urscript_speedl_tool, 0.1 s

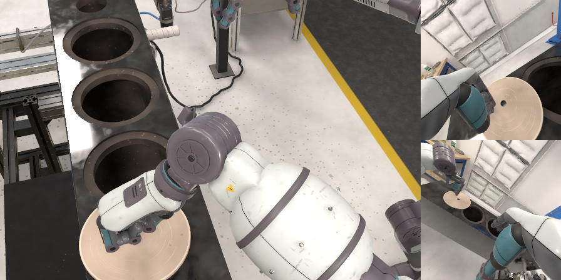R 96 538 795, 0 100 0, -96 0 -29, 119, tips 21 -13 152, 30 130 154, 6 130 155. L -118 725 415, 1 100 0, 96 -1 28, 0, tips 30 -54 100, 26 -60 154, 9 -54 93. Camera 770, 1 75 66, 100 -1 0

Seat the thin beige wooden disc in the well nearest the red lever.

speedl(in_tool([0.002, 0.001, 0.000, 0.00, 0.00, 0.00]), a=5) # right
rq_move(0) # right
set_thumb([0.000, 0.000, 0.000]) # right
set_index([0.000, 0.000, 0.000]) # right
set_middle([0.000, 0.000, 0.000]) # right
speedl(in_tool([-0.001, -0.003, 0.064, 0.00, 0.00, 0.00]), a=5) # left
rq_move(255) # left
set_thumb([0.000, 0.000, 0.000]) # left
set_index([0.000, 0.000, 0.000]) # left
set_middle([0.000, 0.000, 0.000]) # left
